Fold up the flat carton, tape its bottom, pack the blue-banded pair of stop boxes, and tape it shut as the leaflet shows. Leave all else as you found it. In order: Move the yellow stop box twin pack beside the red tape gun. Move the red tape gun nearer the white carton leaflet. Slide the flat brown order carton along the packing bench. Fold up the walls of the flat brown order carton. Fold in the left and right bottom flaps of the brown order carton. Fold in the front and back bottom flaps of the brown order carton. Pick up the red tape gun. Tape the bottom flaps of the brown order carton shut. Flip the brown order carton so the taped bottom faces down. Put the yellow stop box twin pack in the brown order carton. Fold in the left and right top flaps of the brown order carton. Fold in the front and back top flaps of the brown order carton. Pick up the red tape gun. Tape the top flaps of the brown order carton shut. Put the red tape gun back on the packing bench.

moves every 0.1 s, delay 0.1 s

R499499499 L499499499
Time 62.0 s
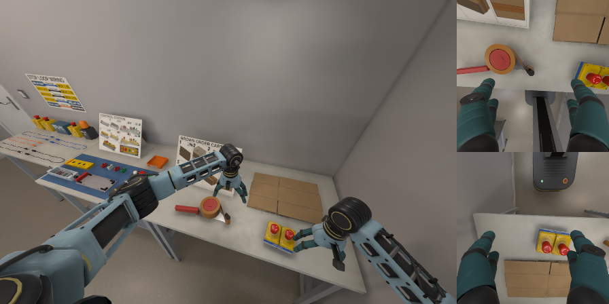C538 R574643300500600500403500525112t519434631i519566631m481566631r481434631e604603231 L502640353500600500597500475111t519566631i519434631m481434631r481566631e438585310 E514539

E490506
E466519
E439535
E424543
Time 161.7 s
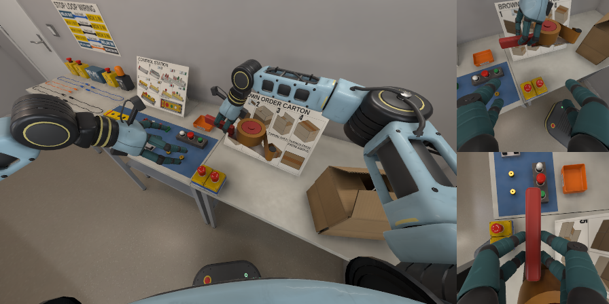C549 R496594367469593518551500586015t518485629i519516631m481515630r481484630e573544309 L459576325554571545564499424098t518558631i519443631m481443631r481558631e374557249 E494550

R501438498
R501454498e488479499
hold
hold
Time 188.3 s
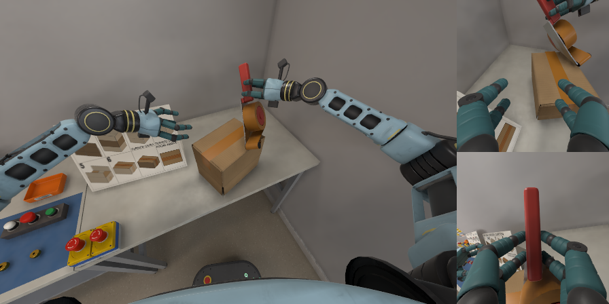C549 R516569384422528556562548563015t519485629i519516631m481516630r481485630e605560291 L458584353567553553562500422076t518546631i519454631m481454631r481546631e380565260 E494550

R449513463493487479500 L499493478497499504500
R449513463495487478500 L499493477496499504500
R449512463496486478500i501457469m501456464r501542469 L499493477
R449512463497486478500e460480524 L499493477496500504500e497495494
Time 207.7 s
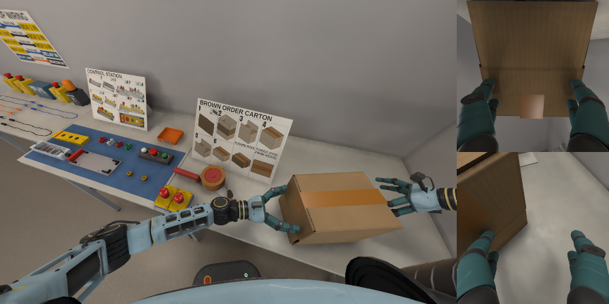C549 R633628308455579542568500573112t519434631i519566631m481566631r481434631e623551225 L549626297600500503497500600111t518566631i519434631m481434631r481566631e425608267 E494550

R492490498 L506489499
R494485497 L504484496505500500500
R495482494 L503481493512500500500
R496482491t502493498 L503481490519500500500t500499501r500499501
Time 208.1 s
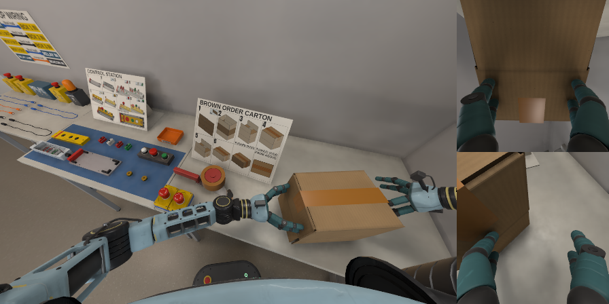C549 R631625308455579542568500573111t517439633i519566631m481566631r481434631e622550223 L550624297600500503497498600111t518567631i519434631m481434631r481567631e425607268 E494550

R497483490t503492498 L503482489524501500500
R497485490t503490497 L503484489526501500500t500498501
R497488491500501501500t503489496 L503487490526501500500
R497491492t504489495 L503489490526500500500i500501500
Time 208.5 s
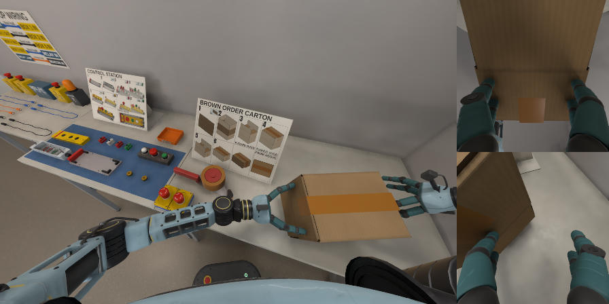C549 R631620305455579542568499574112t517439633i519566631m481566631r481434631e621549220 L551618294600500503497473596111t518567631i519433631m481434631r481567631e424606269 E494550

R496493492t504488495 L503492491526500501500
R496495493t504488495 L504494491526500501500r500499500
R496497493t504488495 L504496492526500501500m500500501
R497500493e498504494 L505499492526500500500
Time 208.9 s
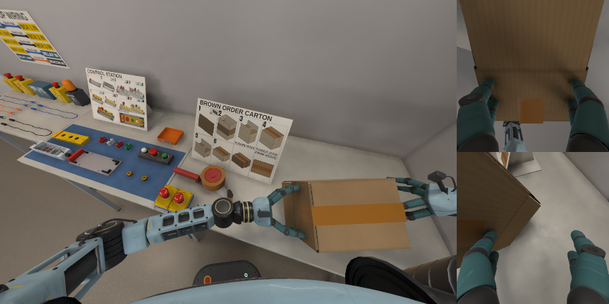C549 R632618303455579542568499574112t517436632i519566631m481566631r481434631e620548217 L551616292600500503497447585111t518566631i519433630m481433631r481566631e423607268 E494550

R496503494t505488495 L505501493526500500500i500502501
R496505494t505488494 L505504493526500500500
R496508495 L505506493526500501500i500503501m500502500
R496510495t504488494 L505509493526500501500
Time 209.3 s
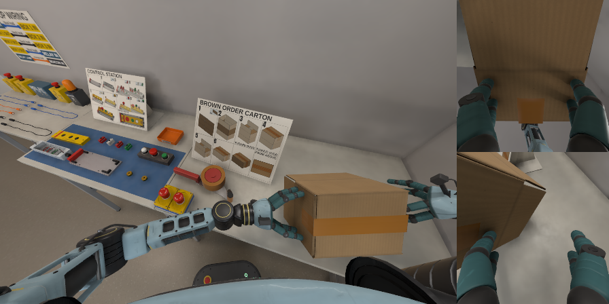C549 R632619301455579542568500574112t518436632i519566631m481566631r481434631e620549216 L551617290600500503498426567111t518566631i519433630m481432631r481566631e423609265 E494550

R496512495t504487494 L505511494526500501500
R496514496 L506514494526500500500i500503502m500502501
R496517496 L506516495526500500500i500503502m500502501r500499501
R496517497 L506516495526500500500i500504502
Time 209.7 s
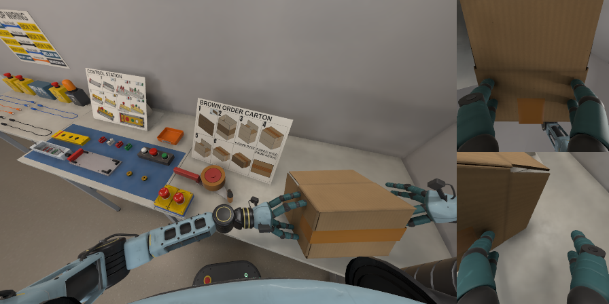C549 R633623300455579542568500574112t519434631i519566631m481566631r481434631e620550216 L551621289600500503499410543111t518566631i519433631m481433631r481566631e425612260 E494550

R496516497 L506515496526499501500m500503502
R496512497 L506511496526499501500
L506506497526499501500
L506502497526500501500i500504501m500503501
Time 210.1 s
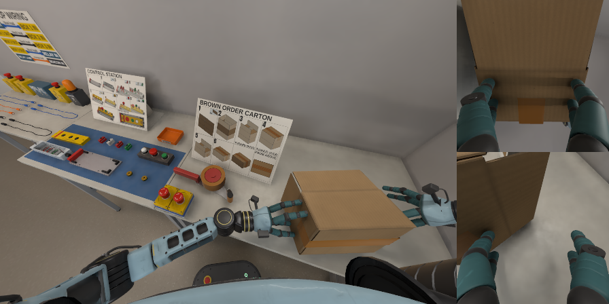C549 R633628299454579542567500574112t519434631i519566631m481566631r481434631e620552217 L551626288600500503500401516111t518566631i519434631m481433631r481567631e428615253 E494550

R495501499 L506499497526500500500
L506499498526500500500
R496500500t503489494 L506498499526499500500r500498501
L506498499526499501500m500503501
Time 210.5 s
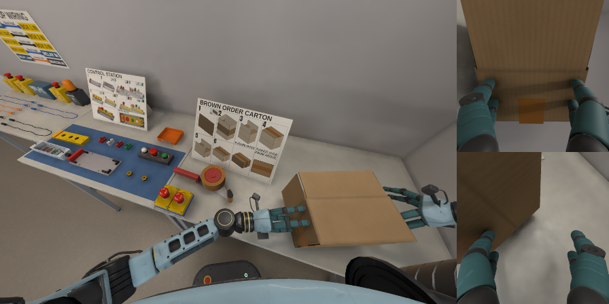C549 R634628299455579542567500574112t519434631i519566631m481566631r481434631e620552217 L552627288600500502500401487111t518566631i519434631m481434631r481567631e430616250 E494550

R496500501 L506498500526499501500e508502499
L506499500526500501500t501498501r500497501e508501499
R496500502 L506499500526500500500e509502498
L506498501526500500500i500503502
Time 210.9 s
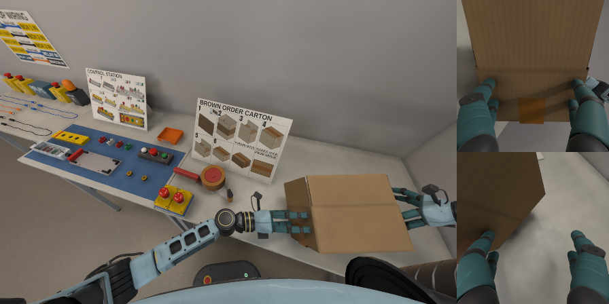C549 R634628299455579542568500574112t519434631i519566631m481566631r481434631e621552218 L552627288600500503501409460111t519567631i519434631m481434631r481567631e431617249 E494550

R495499503t503488495 L506498501526499500500
R495500503 L505498502526499501500m500503501
R495500504 L505499502526499501500r500497501
R495502504500501500500 L505501503526500501500t500497500
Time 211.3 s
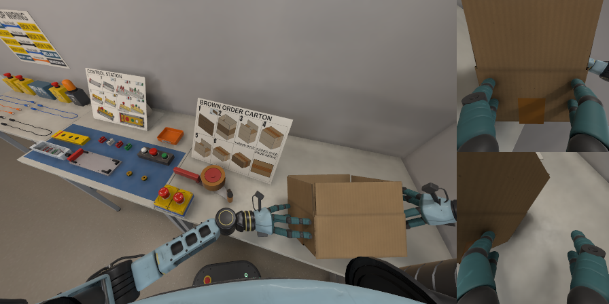C549 R634628300455579542567500574112t518434631i519566631m481566631r481434631e621552219 L553626289600500503502424436111t519566631i519434631m481434631r481567631e432617248 E494550

R495504505 L506503503526500501500r500496501
R495506505 L506504504526500500500
R495507505 L505506504526499500500i500504501
R495509506 L505508505526499501500
